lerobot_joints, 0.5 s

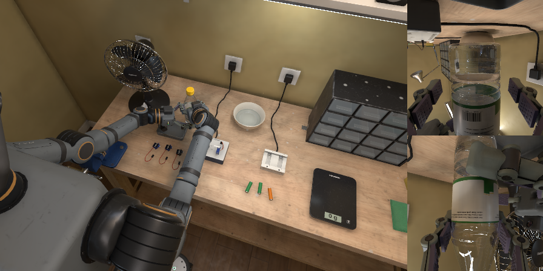R joints 18 -7 82 35 -53 -48, 670 -51 169, 68 54 -50, -62 78 1, 59. L joints 37 -9 28 88 -51 -112, 666 -69 114, 49 -85 -19, 87 50 -1, 98. Torso joints 891. Camera 14 -331 971, 54 18 -82, 32 -95 0
{"right_j1.pos": 17.8, "right_j2.pos": -6.5, "right_j3.pos": 81.6, "right_j4.pos": 35.0, "right_j5.pos": -53.4, "right_j6.pos": -48.4, "right_grip.pos": 56, "left_j1.pos": 37.5, "left_j2.pos": -8.8, "left_j3.pos": 27.8, "left_j4.pos": 88.3, "left_j5.pos": -50.9, "left_j6.pos": -112.3, "left_grip.pos": 93, "t1.pos": 891.4}

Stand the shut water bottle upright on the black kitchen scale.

{"right_j1.pos": 17.3, "right_j2.pos": -6.5, "right_j3.pos": 82.4, "right_j4.pos": 34.9, "right_j5.pos": -53.3, "right_j6.pos": -48.3, "right_grip.pos": 47, "left_j1.pos": 28.4, "left_j2.pos": -6.8, "left_j3.pos": 44.4, "left_j4.pos": 82.8, "left_j5.pos": -53.8, "left_j6.pos": -102.9, "left_grip.pos": 93, "t1.pos": 891.4}
